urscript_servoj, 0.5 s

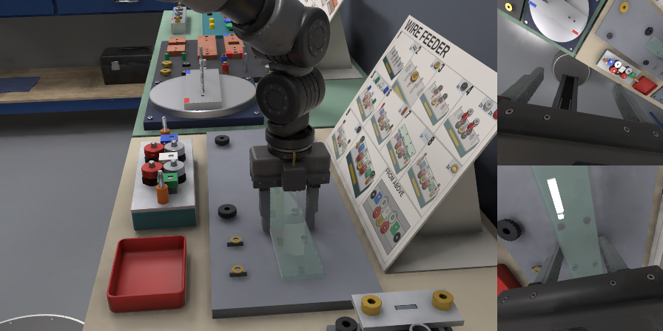R joints 85 51 -121 79 -55 3 -134, 512 -476 33, 0 0 -100, 96 -27 0, 57. L joints 143 -4 -120 95 -50 49 -167, 457 -10 447, 0 0 -100, 0 -100 0, 110. Torso joints 856. Camera 196 -1110 504, 33 82 -47, 93 -38 -2
servoj([1.4752, 0.8827, -2.1076, 1.3817, -0.9641, 0.0470, -2.3367]) # right
rq_move(122) # right
servoj([2.4895, -0.0707, -2.0922, 1.6630, -0.8682, 0.8595, -2.9100]) # left
rq_move(0) # left
set_torso([0.856])

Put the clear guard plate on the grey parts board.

servoj([1.4674, 0.8791, -2.1079, 1.3723, -0.9579, 0.0486, -2.3403]) # right
rq_move(133) # right
servoj([2.4889, -0.0721, -2.0930, 1.6609, -0.8682, 0.8602, -2.9109]) # left
